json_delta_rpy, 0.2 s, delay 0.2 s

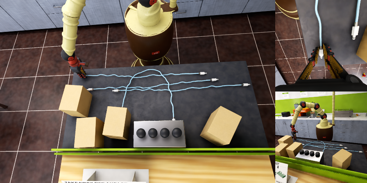R 239 -581 22, -1 -5 -100, 97 -25 0, 17. Base. Camera 940 -187 1148, -38 -2 -93, 22 97 -11

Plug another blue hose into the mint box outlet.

{"arm": {"position": {"x": 5.8, "y": 14.5, "z": 26.4}, "rotation": {"roll": -0.4, "pitch": 0.1, "yaw": 2.9}, "grip": 0.00}}
